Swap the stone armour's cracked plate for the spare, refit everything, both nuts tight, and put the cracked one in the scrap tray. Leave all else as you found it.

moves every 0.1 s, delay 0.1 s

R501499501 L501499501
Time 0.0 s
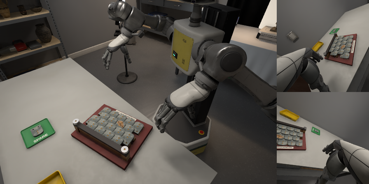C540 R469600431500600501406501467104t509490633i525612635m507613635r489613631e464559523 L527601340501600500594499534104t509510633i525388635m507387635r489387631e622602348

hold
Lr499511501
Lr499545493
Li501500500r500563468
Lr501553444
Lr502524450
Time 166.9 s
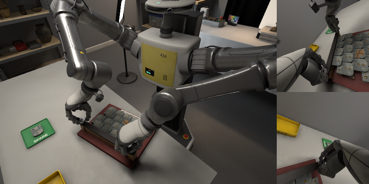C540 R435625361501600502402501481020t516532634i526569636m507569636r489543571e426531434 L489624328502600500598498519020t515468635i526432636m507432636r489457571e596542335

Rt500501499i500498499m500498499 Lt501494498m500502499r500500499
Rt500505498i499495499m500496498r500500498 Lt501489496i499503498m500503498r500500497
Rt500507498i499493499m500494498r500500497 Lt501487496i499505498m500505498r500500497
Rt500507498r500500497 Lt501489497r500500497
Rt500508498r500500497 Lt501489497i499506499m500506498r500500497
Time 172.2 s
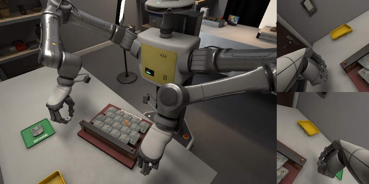C540 R418628365500600502446502416018t516533634i526568636m507567635r489547560e402541461 L504627315502600501553498585018t516466634i525432635m506433635r489453560e602548334

R495527502t499508498 L505528499t497489497e496512492
R498520502t499508498 L503521500t497489497e495508494
R500513502t499508498 L501513500t497489497e495505495
R501509501t499508498 L501509501t497489497
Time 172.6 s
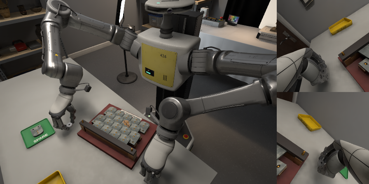C540 R416638365500600502446502416018t516533634i526568636m507567635r489547560e401544458 L506638314502600501553498585018t516466634i525432635m506433635r489453560e601552332

R500507501t499508498 L500507501t497489497
R500504501t499508498m500499500 L500505501t497489497
R500501501t499508498 Lt497489497
Rt499508498 Lt497489497
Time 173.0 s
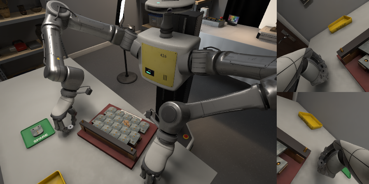C540 R416641365500600502446501416018t516533634i526568636m507567635r489547560e400545457 L506641314502600501553498585018t516466634i525432635m506433635r489453560e601553331

Rt499508498m500498499 Lt496489497
Rt499508498 Lt496489497
Rt499508498i498493498 Lt496489497
Rt499508498 Lt496489497
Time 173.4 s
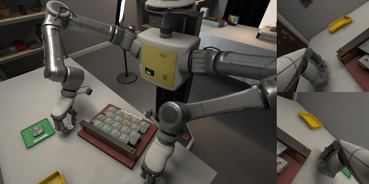C540 R416641365500600502446501416018t516533634i526568636m507567635r489547560e400545457 L506641314502600501553498585018t516466634i525432635m506433635r489453560e601553331

R501500501t499508498 L500500501t496489497
R501502501t499508498m500499500 Lt496489497
R500502501t499508498 L500501501t496489497
R500502501t499508498 L500501501t496489497
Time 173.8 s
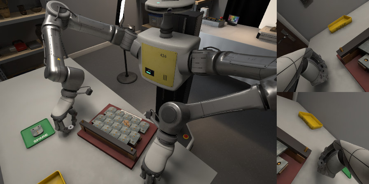C540 R416642365500600502446501416018t516533634i525568636m507567635r489547560e400546456 L506641314502600501553498585018t516466634i525432635m506433635r489453560e600553331

R500502501t499508498 L500501501t496489497
Rt499508498 Lt496489497
Rt499509498 Lt496489496
Rt499510497m500498499 Lt496489496
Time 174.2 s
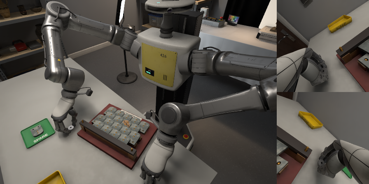C540 R416642365500600502446501416018t516533634i525568636m507567636r489547560e400546456 L506642314502600501553498585018t516466634i525432635m506433635r489453560e600554330

Rt499511497i499492497m500497499 Lt496489497
Rt499512497 Lt496489497
Rt500506499i500496499m500499500 Lt498495499i500503500m500503499
Rt500499500i500500501m500501500 Lt500500499i500499500m500500501
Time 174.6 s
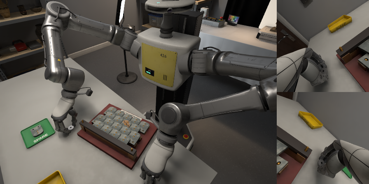C540 R416642365500600502446501416017t516533634i526567635m507566635r489547560e400546456 L506642314502600501553498585018t516466634i525432635m506433635r489453560e600554330

Ri500501500 Lt500501500m500499500
Rt500499500i499501500m500501500
Ri499502500m500502500 Li500499500m500499499
Rt500499500 Lt500501500i500498500m500498500
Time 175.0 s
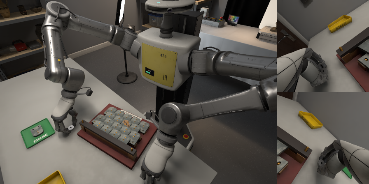C540 R416642365500600502446501416021t515531634i525568635m507568635r489547560e400546456 L506642314502600501553498585021t515468634i525430635m506431635r489453560e600554330

R500501502t499495500i500507500m500505500 Lt499505500i500495500m500494500
Rt499491500i500511500m500508500r500498505 Lt499506500i500494500m500493500r500502505
Rt499491500i501511500 L500500501t499505500
Rt499493500i501509500m500505500r500499506 Lr500501506
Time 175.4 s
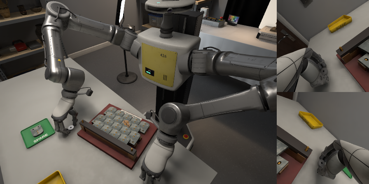C540 R416642365500600502446501416033t514526634i525575635m507574635r489545563e400546456 L506642314502600501553498585032t515473634i526425635m506425635r489455563e600554330

Rt499496500m500503500r500499506 Lm501499500r500501506
Rm500503500r500499505 Lt500501500r500501505
Rt500502500i500498500m500501500r500499504 Lr500501504
Rt500505500i500499500m500498500
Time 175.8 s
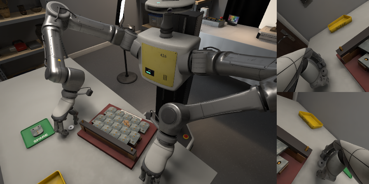C540 R416642365500600502446501416041t514521634i526580635m507578635r489544570e400546456 L506642314502600501553498585035t514474634i526424635m507423635r489456570e600554330

Rt501510499i499497500m500495499r500500498
Rt501515497i499495499m500494498r500500497
Rt501513497i499494499m500495498r500500497
R500496501t499495501i500498500m500503501r500500502 L500495501
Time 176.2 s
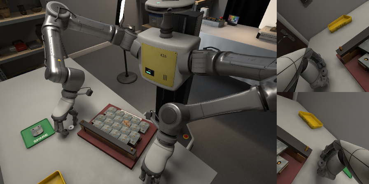C540 R416642365500600502446501416026t516533633i525577635m507572634r489544569e400546456 L506642314502600501553498585035t514475634i526424635m507423635r489456571e600554330

R500489501t498490502i501500501m500505502 L500490501
R500483501 L500485501
R500481501 L500483502
R502478501 L505480502500501500500
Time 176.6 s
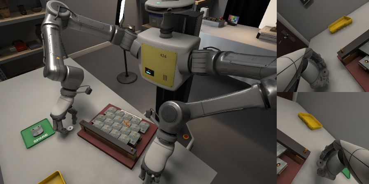C540 R416638365500600502446501416035t514526634i526576635m507576635r489544571e401544458 L505638314502600501553498585035t514475634i526424635m507423635r489456571e602552332

R506472500 L514475501500503500500
R509466499e508485504 L522470502500505500500
R511464499 L525468503500505500500
R520468495 L525472503500505500500
